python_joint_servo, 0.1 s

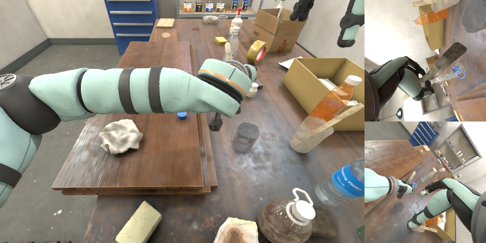R joints 137 78 -64 109 142 -125 107, 476 -182 370, 0 0 -100, 100 0 0, 81, tips 13 -10 103, 18 89 104, 3 90 105. L joints 111 28 -70 98 47 -79 36, 613 -132 213, 87 14 -48, -24 96 -16, 5, tips 14 -26 90, 15 -49 91, 5 -38 53. Torso joints 114. Camera 248 -3 432, 68 -1 -73, -2 -100 0
right.servo_j([2.390, 1.365, -1.125, 1.908, 2.480, -2.187, 1.873])
right.gripper.move(0.081)
right.move_thumb(0.013, -0.010, 0.103)
right.move_index(0.018, 0.089, 0.104)
right.move_middle(0.003, 0.090, 0.105)
left.servo_j([1.930, 0.490, -1.219, 1.710, 0.826, -1.378, 0.635])
left.gripper.move(0.005)
left.move_thumb(0.014, -0.026, 0.090)
left.move_index(0.015, -0.049, 0.091)
left.move_middle(0.005, -0.038, 0.053)
torso.move(0.114)

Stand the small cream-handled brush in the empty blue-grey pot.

right.servo_j([2.388, 1.365, -1.124, 1.909, 2.478, -2.185, 1.872])
left.servo_j([1.954, 0.433, -1.265, 1.694, 0.749, -1.289, 0.516])
left.gripper.move(0.000)
left.move_thumb(0.015, -0.031, 0.088)
left.move_index(0.016, -0.043, 0.089)
